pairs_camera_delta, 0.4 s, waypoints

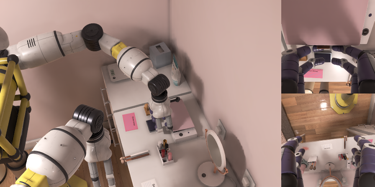R -159 307 1360, 7 65 75, -15 -74 66, 202, tips 29 -117 235, 29 116 235, -29 116 235, -29 -116 235. L 116 176 1832, 7 65 75, 26 72 -65, 25, tips 29 25 211, 29 -26 210, -29 -25 210, -29 25 211. Camera 2301, -7 -65 -75

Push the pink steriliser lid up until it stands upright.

R: position x=+0 y=+0 z=+0 thumb thumb_x=+0 thumb_y=+0 thumb_z=+0 index index_x=+0 index_y=+0 index_z=+0 middle middle_x=+0 middle_y=+0 middle_z=+0 ring ring_x=+0 ring_y=+0 ring_z=+0 | L: position x=+11 y=-36 z=-35 rotation rx=+1.1 ry=+3.1 rz=-2.7 grip=-1 thumb thumb_x=+0 thumb_y=+0 thumb_z=+0 index index_x=+0 index_y=+0 index_z=+0 middle middle_x=+0 middle_y=+0 middle_z=+0 ring ring_x=+0 ring_y=+0 ring_z=+0
